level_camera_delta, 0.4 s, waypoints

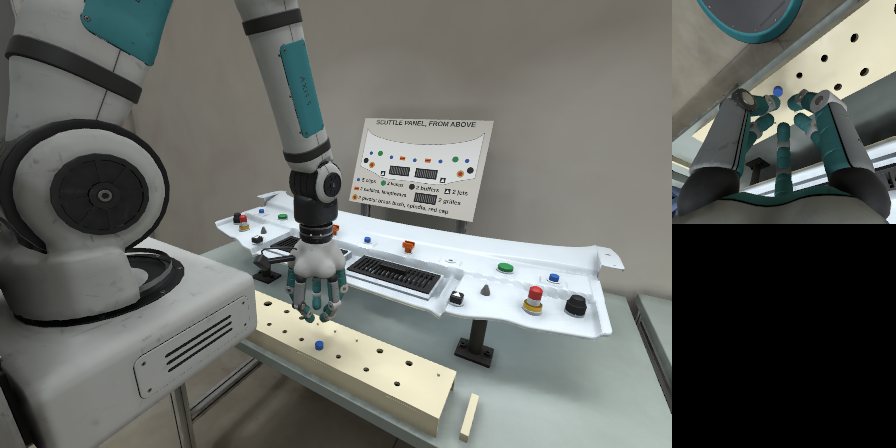R -33 361 535, 0 100 0, 54 0 84, 26, tips 0 -21 147, 20 -6 146, 12 17 147, -13 17 146, -20 -6 146. Base. Camera 485, 0 33 95, 100 -1 0

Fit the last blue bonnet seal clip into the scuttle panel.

R503515490500500500501t500500500i500500500m500501500r500500500l500500500 B500500500
